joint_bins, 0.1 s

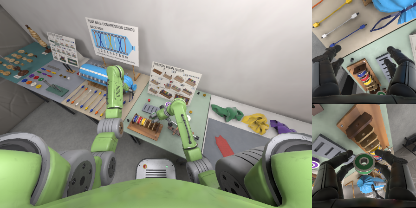R joints -15 -26 46 90 63 -114 -64, 427 3 134, 15 48 -86, -55 77 33, 51, tips 18 -33 147, 18 33 147, -18 34 147, -18 -34 146. L joints 4 9 47 54 127 135 -108, 585 244 169, 7 5 -100, 60 -80 0, 110, tips 18 63 147, 18 -63 147, -18 -62 147, -18 63 147. Torso joints 808. Base. Head 0 57. Camera 103 1 821, 54 0 -84, 0 -100 0

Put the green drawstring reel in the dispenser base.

123 129 127 130 125 128 119 102 128 128 128 128 128 128 128 128 128 128 128 128 128 128 128 128 128 128 128 223 128 128 128 128 128 128 128 128 128 128 128 128 128 128 128 128 128 128
